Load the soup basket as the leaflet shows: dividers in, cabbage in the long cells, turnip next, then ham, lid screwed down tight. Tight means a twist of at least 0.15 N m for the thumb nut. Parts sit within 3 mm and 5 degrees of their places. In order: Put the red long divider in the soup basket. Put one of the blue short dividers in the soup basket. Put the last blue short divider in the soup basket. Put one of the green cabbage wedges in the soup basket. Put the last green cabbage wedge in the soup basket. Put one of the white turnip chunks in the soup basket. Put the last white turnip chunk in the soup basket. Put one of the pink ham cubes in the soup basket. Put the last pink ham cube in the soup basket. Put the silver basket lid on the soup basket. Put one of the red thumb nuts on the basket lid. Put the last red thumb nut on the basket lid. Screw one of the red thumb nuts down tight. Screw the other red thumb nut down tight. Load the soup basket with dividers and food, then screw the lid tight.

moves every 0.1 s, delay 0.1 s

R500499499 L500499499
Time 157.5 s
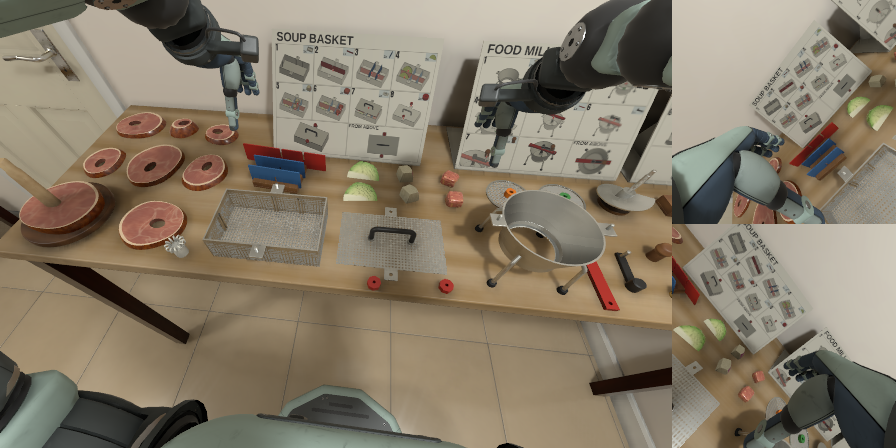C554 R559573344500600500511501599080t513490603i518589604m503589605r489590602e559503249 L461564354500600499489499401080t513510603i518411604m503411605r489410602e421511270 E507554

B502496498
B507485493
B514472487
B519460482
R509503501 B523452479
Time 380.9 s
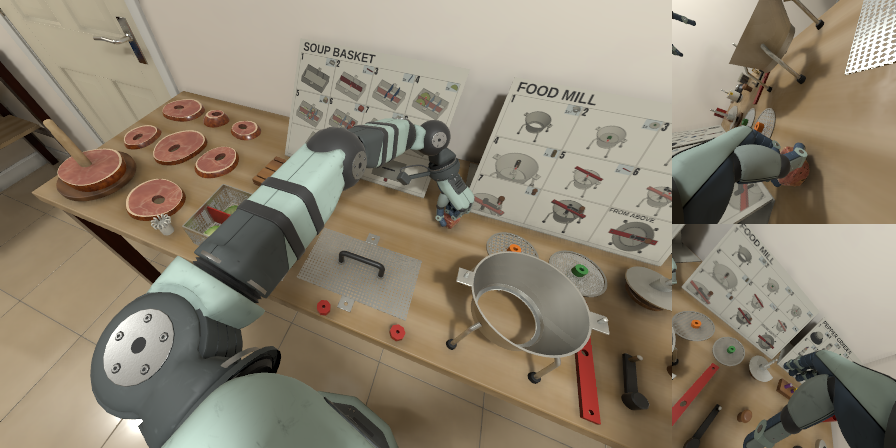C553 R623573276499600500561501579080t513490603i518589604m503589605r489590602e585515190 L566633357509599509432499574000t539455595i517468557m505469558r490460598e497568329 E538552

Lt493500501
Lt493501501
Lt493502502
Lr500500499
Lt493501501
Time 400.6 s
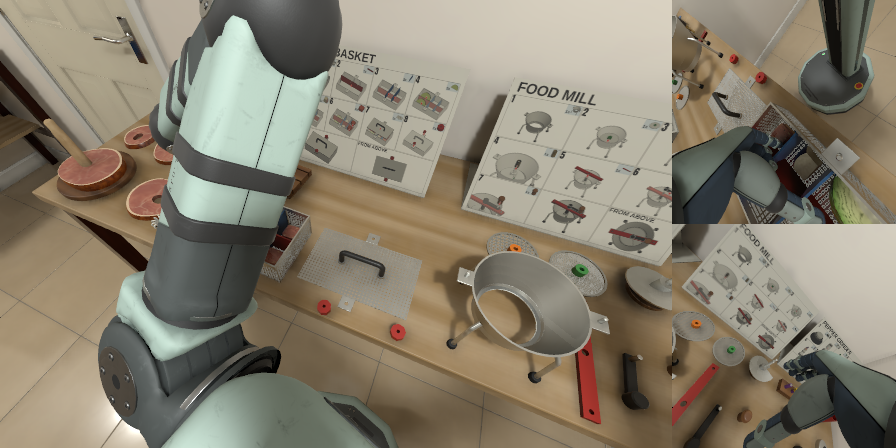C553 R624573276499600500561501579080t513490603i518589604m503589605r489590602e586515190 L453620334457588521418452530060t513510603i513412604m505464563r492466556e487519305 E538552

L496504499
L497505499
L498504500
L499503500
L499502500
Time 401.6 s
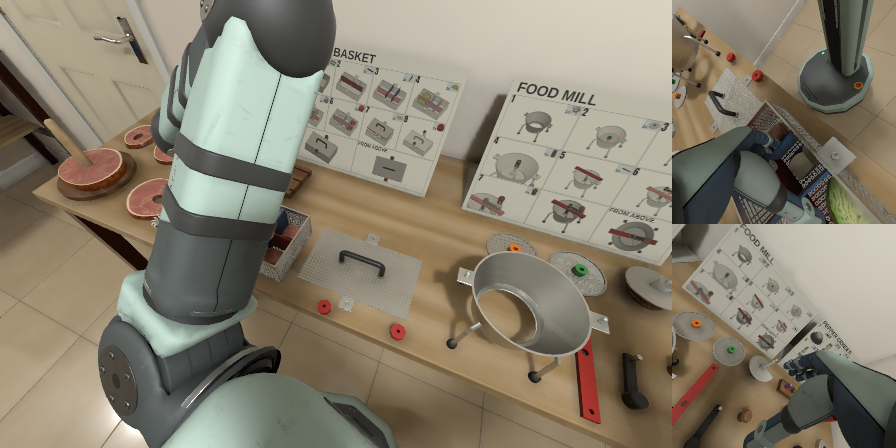C553 R624573276499600500561501579080t513490603i518589604m503589605r489590602e586515191 L452622334457588521418452530059t513510603i513413605m505464563r492466556e486520308 E538552

hold
Li500496498
hold
Li500496498
hold
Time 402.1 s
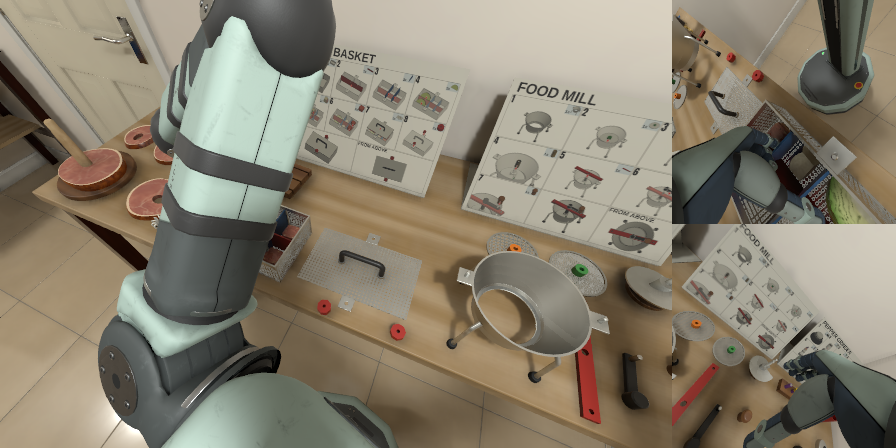C553 R624573276499600500561501579080t513490603i518589604m503589605r489590602e586515191 L452622334457588521418452530059t513510603i513413604m505464563r492466556e486520308 E538552

hold
Li500494498
hold
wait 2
L500501499
L501501498
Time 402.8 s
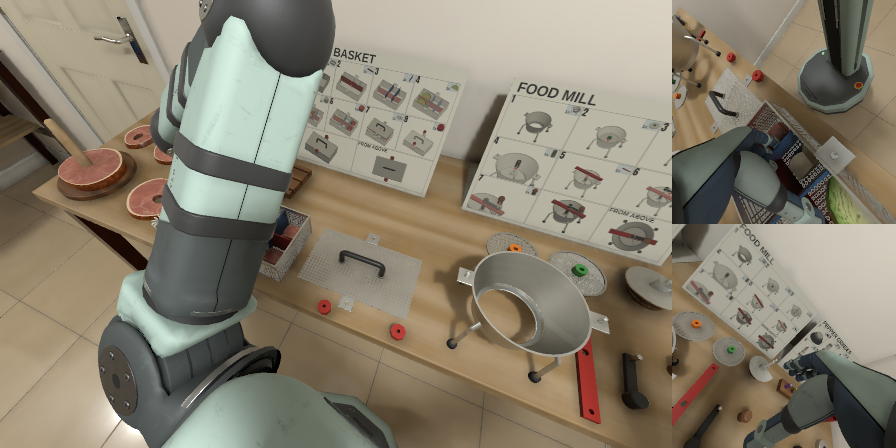C553 R624573276499600500561501579080t513490603i518589604m503589605r489590602e586515191 L452622335457588521418452530060t513510603i513411604m505464563r492466556e486520308 E538552

L502501498
L502501498i500495498
L502501498
hold
hold
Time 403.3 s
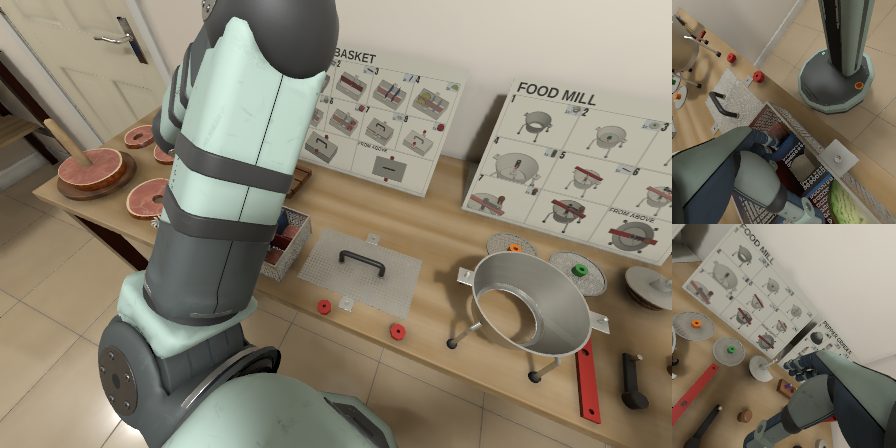C553 R624573276499600500561501579080t513490603i518589604m503589605r489590602e586515191 L452622334457588521418452530060t513510603i512410604m505464563r492466556e487520307 E538552

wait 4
L501497499
L501491499i500496499
L502480500i500501501
L504472502501501499500i500503501
L507478505504506498500i500504502
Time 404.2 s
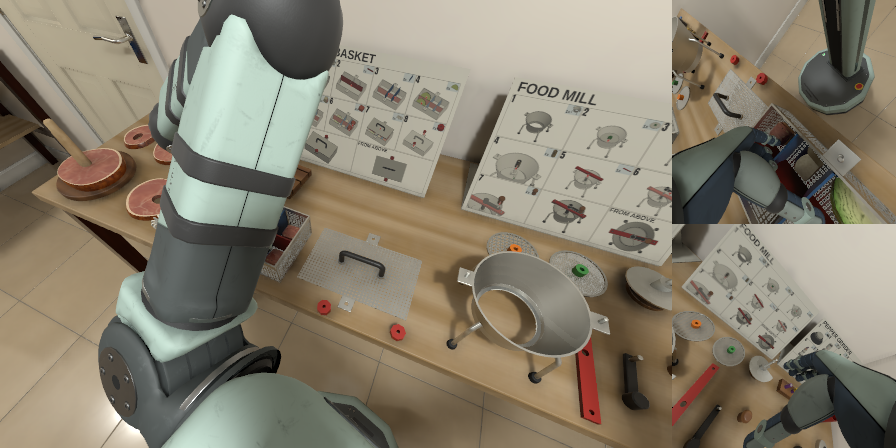C553 R624573276499600500561501579080t513490603i518589604m503589605r489590602e586515190 L453618334457588521418452530062t513510603i513407602m505464563r492466556e487517303 E538552

L508489509508512498500
L511496513510516498500
L513498515511518497500
L513498516512519497500
L511499515513520497500
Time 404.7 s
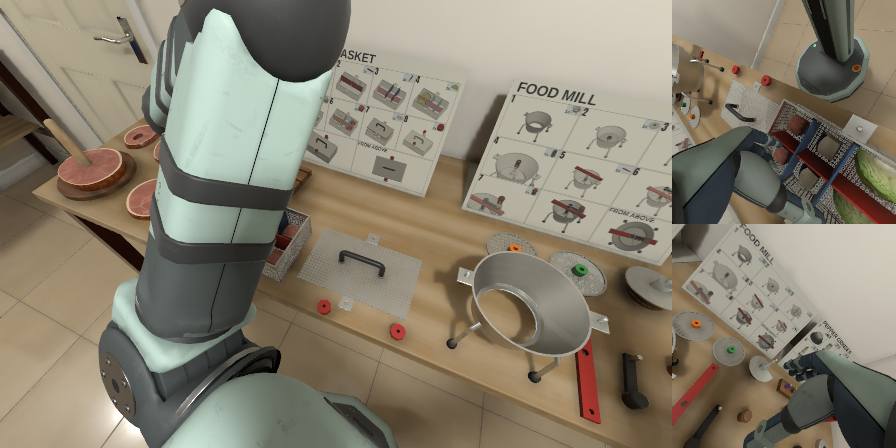C553 R624573276499600500561501579080t513490603i518589604m503589605r489590602e586515191 L459611340467585542424450541060t513510603i513411604m505464563r492466556e488514297 E538552

L510499515513520496500
L510499515512519496500e496502507
L509500513511518497500
L508502510510516498500
L507508508507510498500
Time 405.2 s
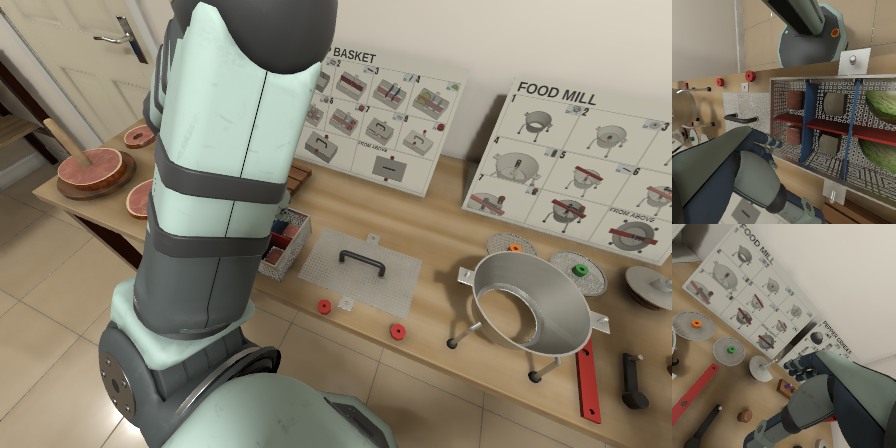C553 R624573276499600500561501579080t513490603i518589604m503589605r489590602e586515191 L466610349492574567438443555060t513510603i513411604m505464563r492466556e486514299 E538552

L506514507
L506518506
L505518505500500500500
L502512502
L500504500
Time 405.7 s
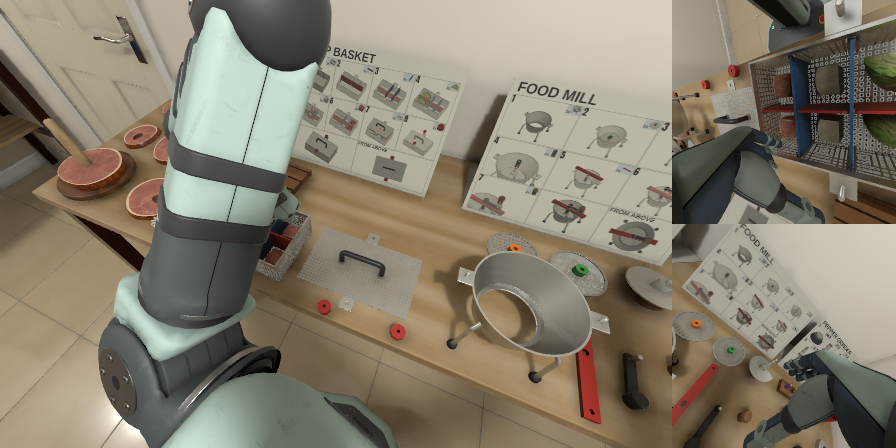C553 R624573276499600500561501579080t513490603i518589604m503589605r489590602e586515190 L470618353499570572442441557060t513510603i513411604m505464563r492466556e486518306 E538552

hold
hold
hold
hold
hold
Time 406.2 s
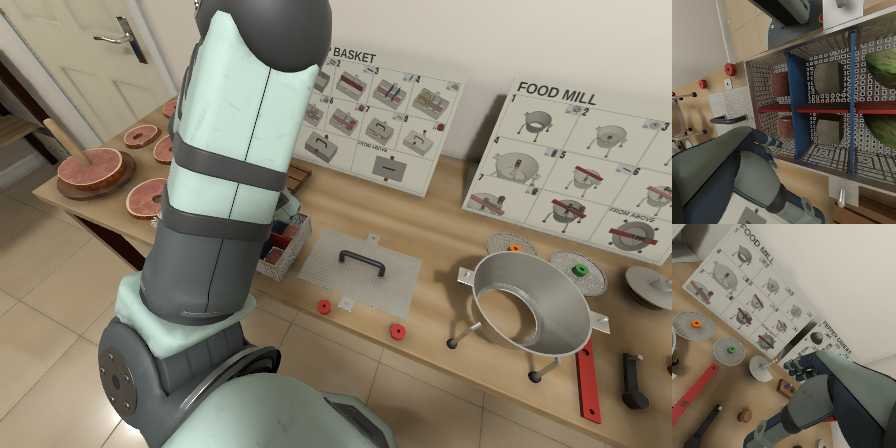C553 R624573276499600500561501579080t513490603i518589604m503589605r489590602e586515190 L470619354499570572442441557060t513510603i513411604m505464563r492466556e486519307 E538552

hold
hold
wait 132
L500502500
L501505501
L501505501
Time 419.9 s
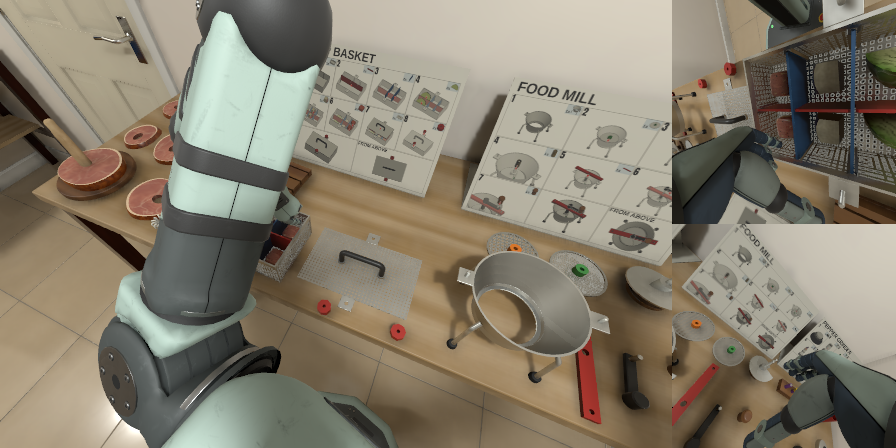C553 R624573276499600500561501579080t513490603i518589604m503589605r489590602e586515190 L470619354499570572442441557060t513510603i513411604m505464563r492466556e486519307 E538552

L500504500
L500502498
L499501497
L499500497
L499500497
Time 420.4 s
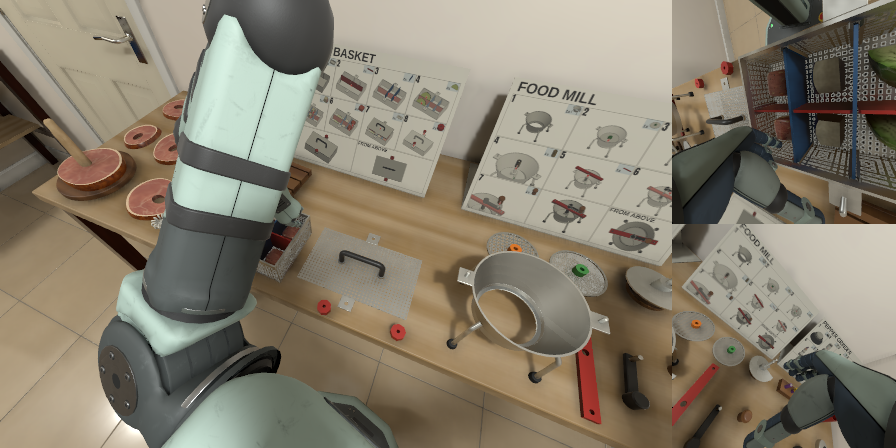C553 R624573276499600500561501579080t513490603i518589604m503589605r489590602e586515190 L471621354499570572442441556060t513510603i513411604m505464563r492466556e486520308 E538552

L499499498
hold
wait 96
L499500498
L499500497
L498500497
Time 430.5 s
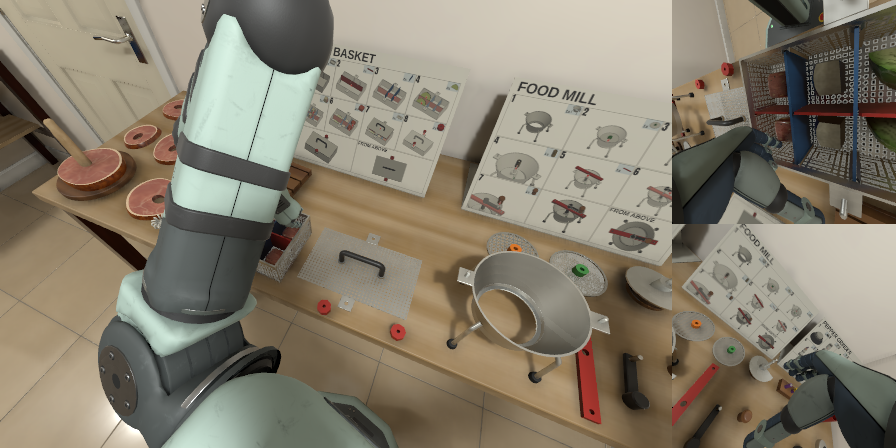C553 R624573276499600500561501579080t513490603i518589604m503589605r489590602e586515190 L471621353499570572442441557060t513510603i513411604m505464563r492466556e486520308 E538552

hold
L499500498
L499500497
hold
Li501499500
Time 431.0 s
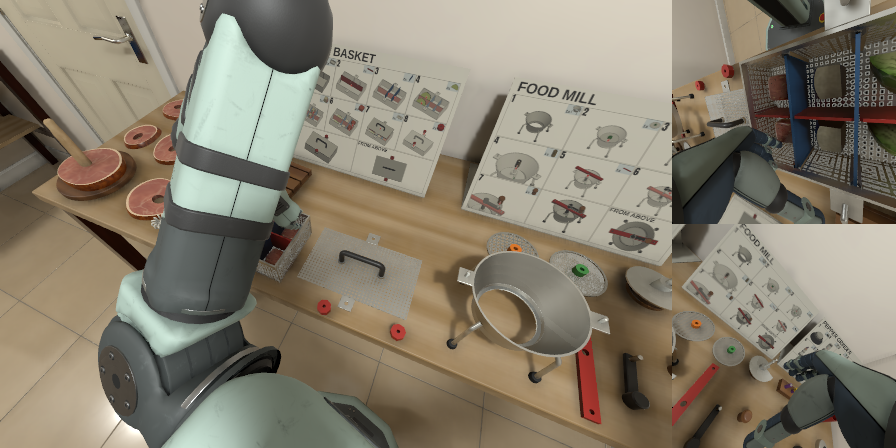C553 R624573276499600500561501579080t513490603i518589604m503589605r489590602e586515190 L470621352499570572442441557060t513510603i512412604m505464563r492466556e486520308 E538552

hold
hold
hold
hold
L499496501i500499500
